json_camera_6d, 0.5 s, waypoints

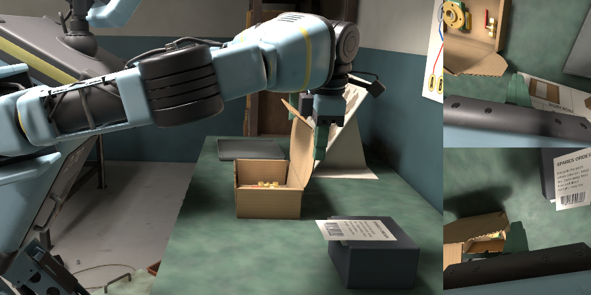R 185 10 817, -2 92 39, -2 39 -92, 0. L 193 -86 1172, -1 99 13, 1 -13 99, 0. Base. Camera 1253, 1 -97 -26
{"right": {"position": [0.185, 0.010, 0.817], "rotation": [1.000, 0.022, -0.009, -0.017, 0.392, -0.920], "gripper": 0.000}, "left": {"position": [0.193, -0.086, 1.172], "rotation": [-1.000, -0.016, 0.011, 0.013, -0.127, 0.992], "gripper": 0.000}, "base": [0.000, 0.000, 0.000]}

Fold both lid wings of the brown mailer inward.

{"right": {"position": [0.184, 0.007, 0.835], "rotation": [1.000, 0.020, -0.010, -0.017, 0.392, -0.920], "gripper": 0.000}, "left": {"position": [0.189, -0.079, 1.154], "rotation": [-1.000, -0.016, 0.011, 0.013, -0.126, 0.992], "gripper": 0.001}, "base": [0.000, 0.000, 0.000]}
